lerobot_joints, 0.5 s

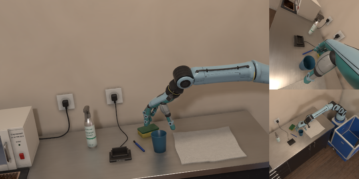R joints -92 38 -4 54 -24 64 41, 278 860 135, 0 -1 -100, 56 83 0, 110, tips 18 -8 148, 25 119 149, 5 120 149, -15 120 145, -33 115 126. Camera -1280 1008 921, 93 -3 -36, -7 -99 -10
{"j1.pos": -92.0, "j2.pos": 38.0, "j3.pos": -4.4, "j4.pos": 53.7, "j5.pos": -23.6, "j6.pos": 63.8, "j7.pos": 41.3, "grip.pos": 96, "thumb_x.pos": 17.7, "thumb_y.pos": -8.5, "thumb_z.pos": 148.2, "index_x.pos": 25.0, "index_y.pos": 119.3, "index_z.pos": 149.3, "middle_x.pos": 4.7, "middle_y.pos": 119.8, "middle_z.pos": 149.1, "ring_x.pos": -14.9, "ring_y.pos": 120.3, "ring_z.pos": 144.7, "little_x.pos": -32.5, "little_y.pos": 115.4, "little_z.pos": 126.2}

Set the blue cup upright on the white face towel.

{"j1.pos": -91.9, "j2.pos": 37.8, "j3.pos": -3.2, "j4.pos": 55.4, "j5.pos": -24.1, "j6.pos": 60.9, "j7.pos": 42.6, "grip.pos": 80, "thumb_x.pos": 17.8, "thumb_y.pos": 1.9, "thumb_z.pos": 148.4, "index_x.pos": 25.0, "index_y.pos": 108.9, "index_z.pos": 149.4, "middle_x.pos": 4.7, "middle_y.pos": 108.6, "middle_z.pos": 149.1, "ring_x.pos": -14.9, "ring_y.pos": 109.6, "ring_z.pos": 144.7, "little_x.pos": -32.6, "little_y.pos": 104.0, "little_z.pos": 129.6}
